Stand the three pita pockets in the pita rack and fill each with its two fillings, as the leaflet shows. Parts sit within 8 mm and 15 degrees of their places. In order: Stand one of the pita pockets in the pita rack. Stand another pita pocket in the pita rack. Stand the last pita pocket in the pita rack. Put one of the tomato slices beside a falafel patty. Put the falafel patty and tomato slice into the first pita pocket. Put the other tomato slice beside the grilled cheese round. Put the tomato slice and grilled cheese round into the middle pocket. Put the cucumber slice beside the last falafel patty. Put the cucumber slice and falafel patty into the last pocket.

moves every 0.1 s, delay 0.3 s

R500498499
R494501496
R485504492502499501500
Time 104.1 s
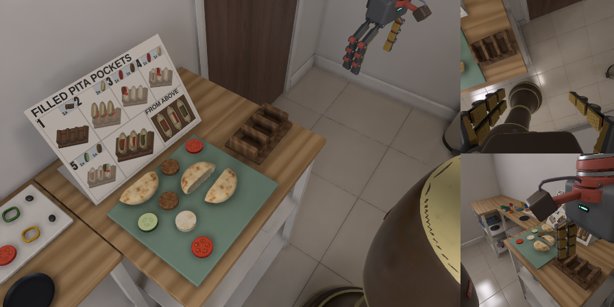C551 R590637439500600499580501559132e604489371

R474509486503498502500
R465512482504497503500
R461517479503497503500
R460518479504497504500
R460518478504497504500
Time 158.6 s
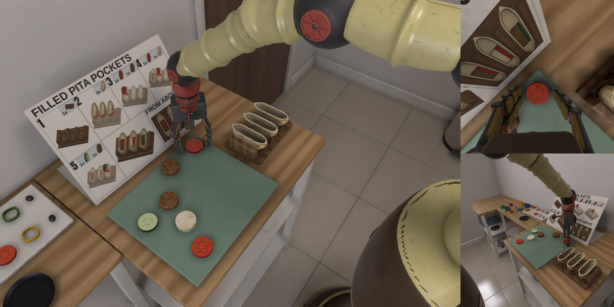C551 R472699424500600500599500515072e539566373

hold
hold
hold
hold
hold
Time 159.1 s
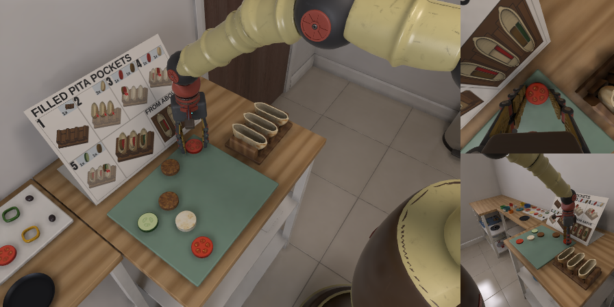C551 R472699424500600500599500515052e539566373

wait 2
R501492499500502500500
R500486497500504500500
R498481495500506501500
R497482493500508500500
R495485491500511500500
R493489489500514500500
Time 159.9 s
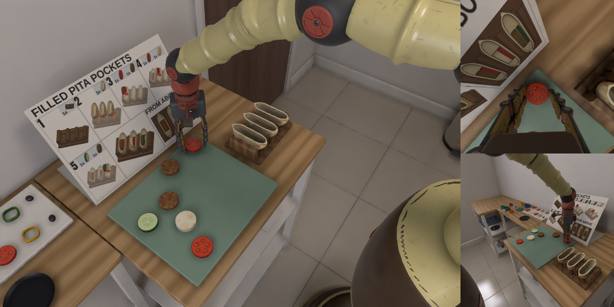C551 R472697423500600500599500512052e540564372

R491491486500516500500
R490492485500516500500
R490494484500515500500
R489496484499515501500
R487498482499516501500
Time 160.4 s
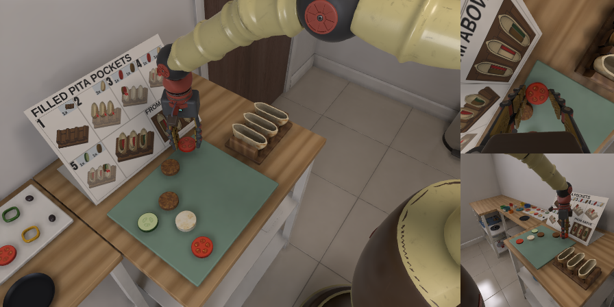C551 R467691417500600500599500487052e539560369

R487500481500516500500
R486501479500515500500
R487501480500515501500
R491502485500515501500
R495503490500513500500
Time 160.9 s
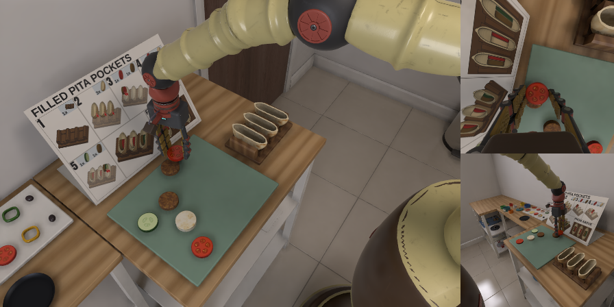C551 R460690408500600500591500459052e535560364

R498505496500508500500
R500506499
R501506500
R501504500
hold
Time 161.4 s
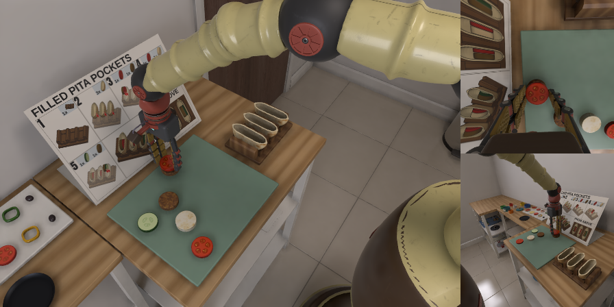C551 R456693402500600500581500441052e532562361

R502499499
hold
hold
R501498500500500500516
hold
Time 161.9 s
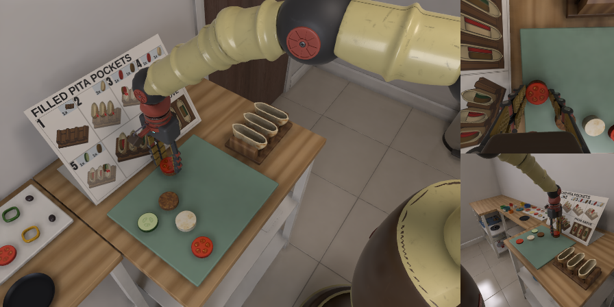C551 R456695402499600500581501441052e531564361

hold
hold
hold
hold
hold
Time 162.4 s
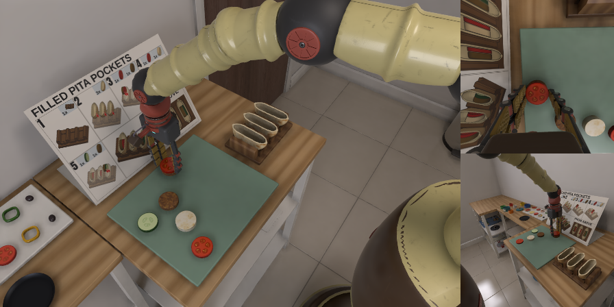C551 R456696402500600500581500441052e531564361

hold
hold
hold
R501498499502500499500
R501499499505500497500
R500500498508500494500
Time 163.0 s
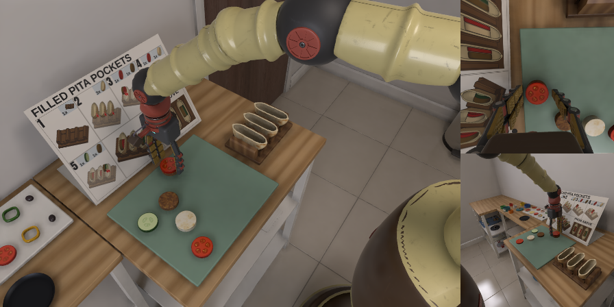C551 R456695402500600500581500441068e531564361

R500501497510500492500
R500502498511500492500
R501503500511500493500
R502502500509500495500
R502502500505500497500
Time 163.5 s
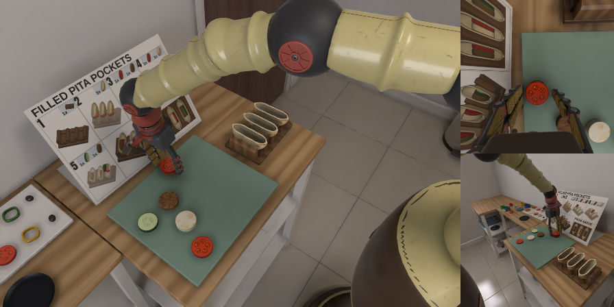C551 R455696402507599510581500441068e528566357

R502500500502500499500
R501498500501500500500
hold
hold
R501498500500500500476
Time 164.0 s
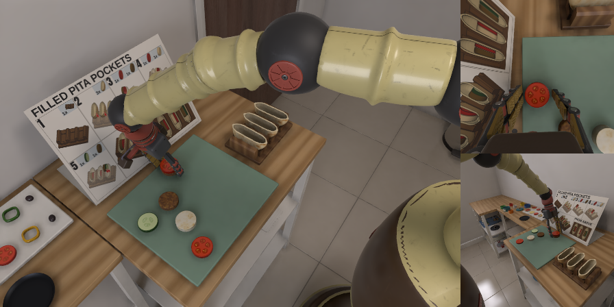C551 R455698402515596522581501441068e524571353

hold
hold
hold
R502498499
hold
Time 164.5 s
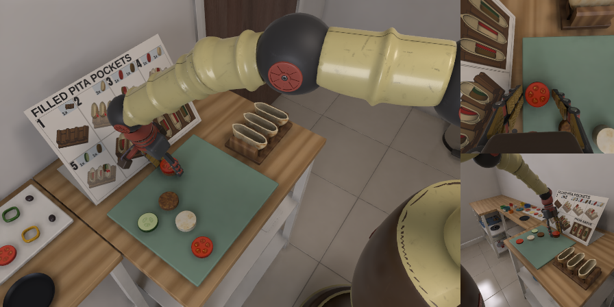C551 R455698402516596522581501441068e524571353

hold
hold
hold
hold
hold
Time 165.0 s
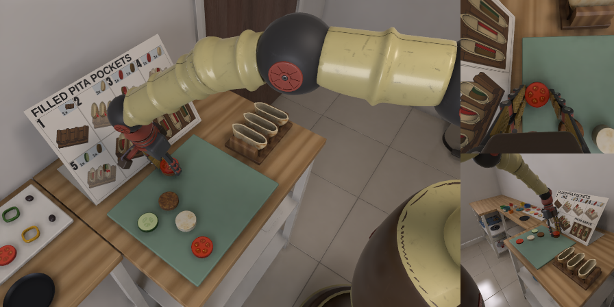C551 R455698402516596522581501441052e524571353

hold
R503494499
R504490499
R504484500
R505481500
R506480500
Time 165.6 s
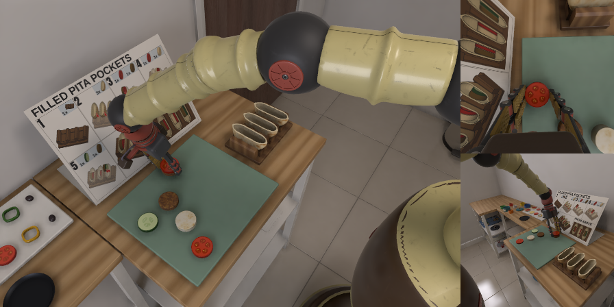C551 R456697402516596522581501441052e524570353

R505481500
R504484500
R503489500
R503493500
R502496500
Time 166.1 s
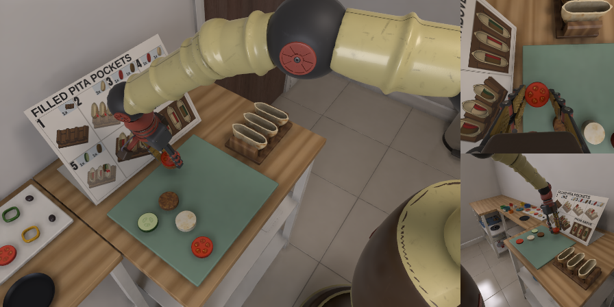C551 R457689402515596522581501441052e527563352

hold
hold
R505494500497500503500
R509490500494499505500
R514486501491499508500
R518484501488499510500
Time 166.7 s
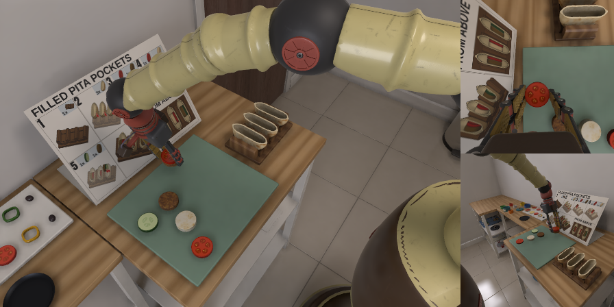C551 R458687402516596522581501441052e528561352

R519484502487499511500
R519486503487499511500
R519488503486498511500
R519488504486498511500
R520488506487499511500
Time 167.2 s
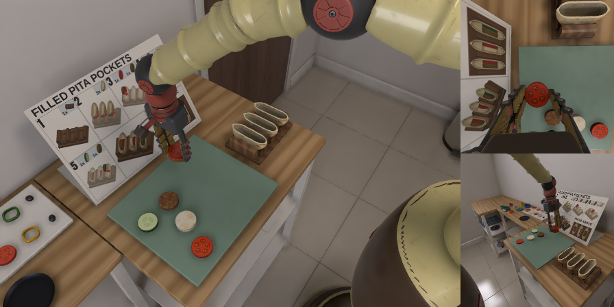C551 R464681402501600507582503443052e538549357

R521489507487499511500
R521490507487499511500
R522492507486498511500
R522493507486498511500
R522494508487499511500
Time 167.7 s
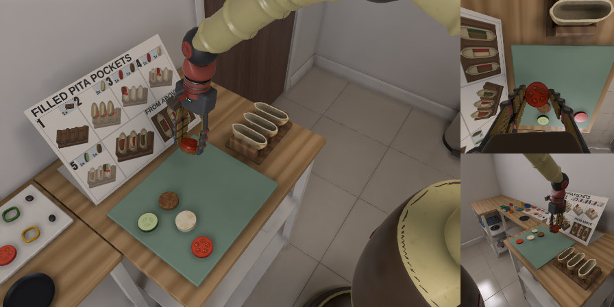C551 R474676405481597484582506444052e552543366

R523495508487499511500e517517523
R523495509487498511500
R524496509487498511500
R522495511487498511500
R523498510487498511500
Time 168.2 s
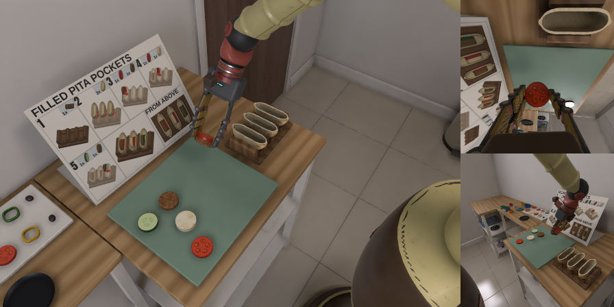C551 R485673409464585462582510444052e563545376

R524499511487499511500
R528500514487499511500
R531503516487499511500
R532505517487498511500
R531506517487498511500
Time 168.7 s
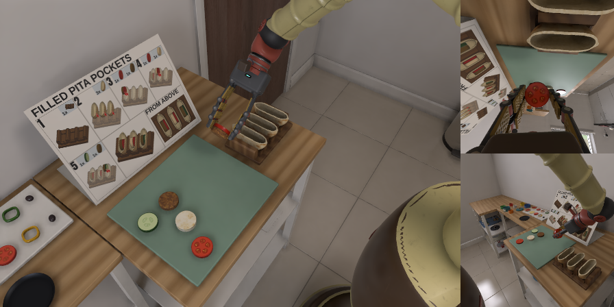C551 R496672414450565443582514444052e571554389

R527507515487498511500
R523507513487499510500
R516508510490499507500
R511510506494499505500
R505509503e502527506
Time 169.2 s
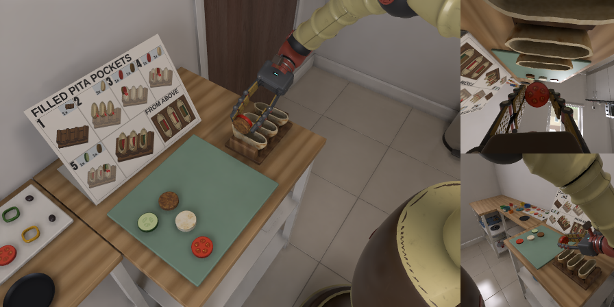C551 R512675423441539429580517443052e580573404

R501507501
R500503500
hold
hold
hold
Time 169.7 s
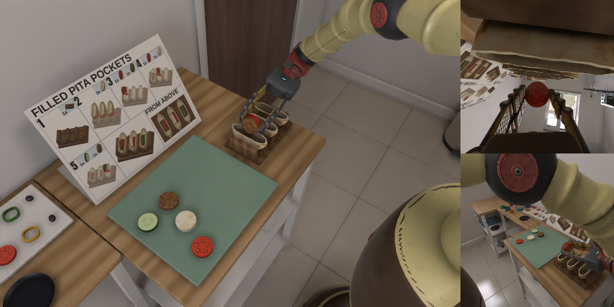C551 R517680427440526425580517442052e583587409

hold
hold
R500498498
R499498497
hold
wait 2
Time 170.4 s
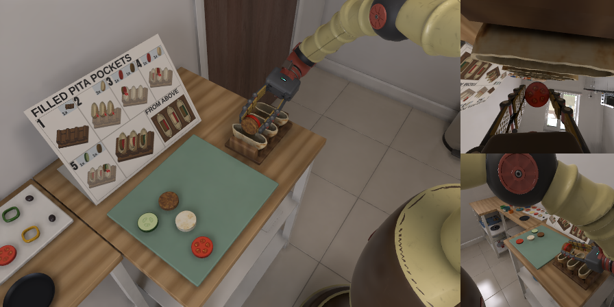C551 R517680428440527425580517442052e583587409

R501501499
R501503499
R500504499
R499505499
R499506498
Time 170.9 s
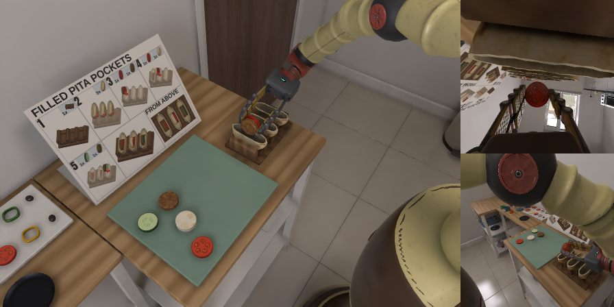C551 R516681427440527425580517442052e583587409

R500506499
R501504499
R501503499
hold
hold
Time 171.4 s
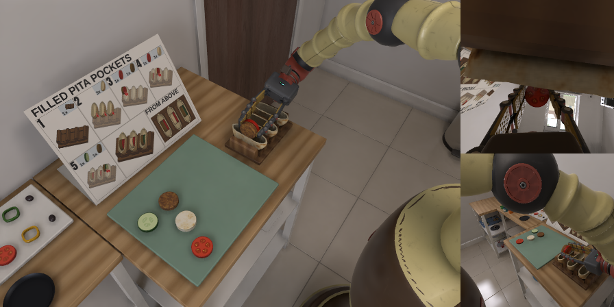C551 R516685427440527425580517442052e583590410

hold
R500498499500500500515
R500498499500500500514
hold
hold
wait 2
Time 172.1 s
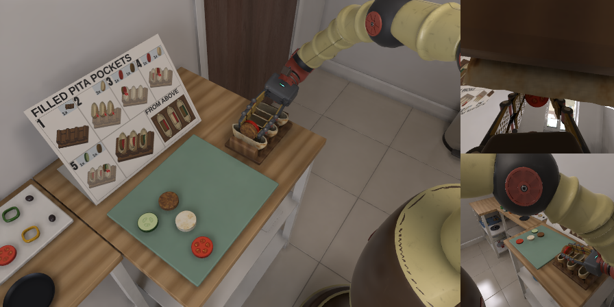C551 R516686427440527425580517442052e583591410

hold
hold
hold
R501492498
R502485498502500499500
R501479499503499498500
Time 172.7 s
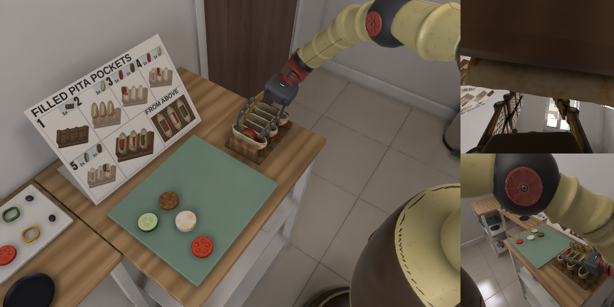C551 R516686427440527425580517442066e583591410

R500477499504498498500
R499481496507497497500
R498486493511497495504
R494489484513496493500
R491490476515495493500
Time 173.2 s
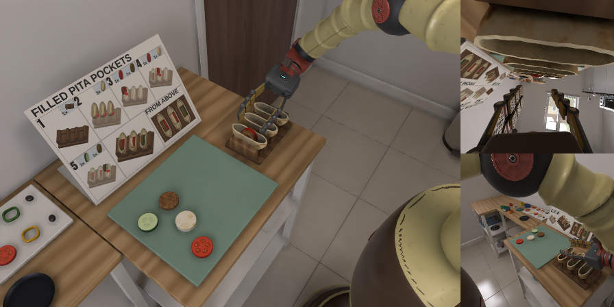C551 R516678427441532426581518444066e583583408

R488491468515495493500
R486492463515495492500
R484493458515495492500
R483493454515494492500
R483494452515494492500
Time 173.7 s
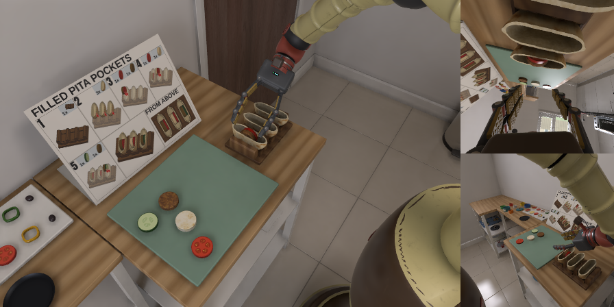C551 R512673416452556433587521455070e579563397

R482495453515495493500
R484498455515495493500
R485500458515495493500
R486502459515495493500
R486504460515495493500
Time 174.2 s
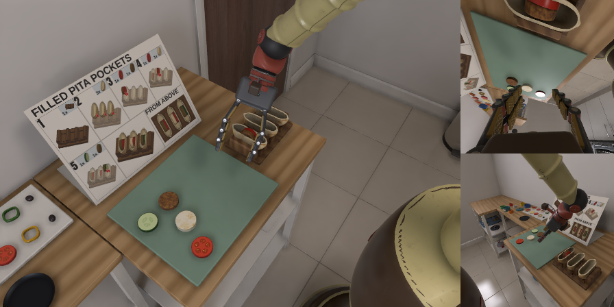C551 R502672392467579448593518469070e572543373

R485507458515495493500
R484510457514495493500
R483514456514495493500
R483517455515495493505
R483519453515495493500
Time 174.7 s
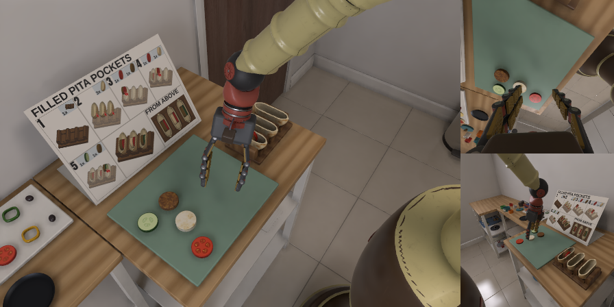C551 R494675370483594470598512482070e565533352

R483520454514496494500
R486517462511497495500
R491512473508498497496
R496504487504499499500
hold
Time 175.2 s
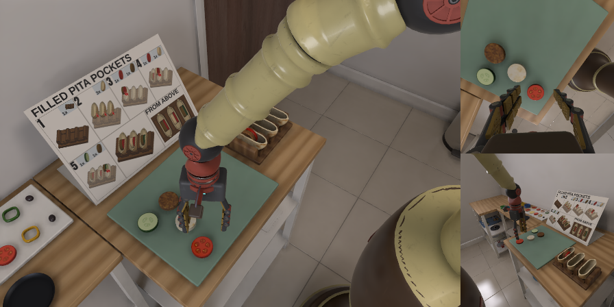C551 R485684349496600492600503491076e552535334

R501497501500500501507
hold
R501499499500500500500
hold
hold
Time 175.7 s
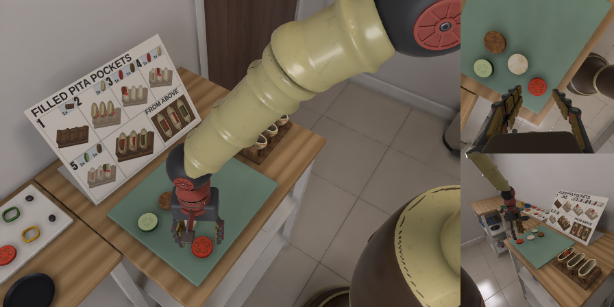C551 R482688342499600500600501493072e547537328

hold
hold
R501498500
R501498500
R502498501
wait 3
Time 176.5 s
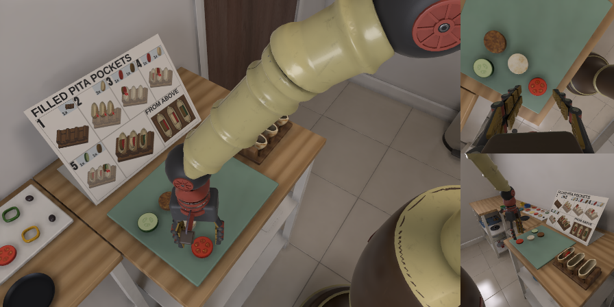C551 R482688341499600500600501493072e547537328

R501504500
R502511500
R502517501
R502518501
R502516500
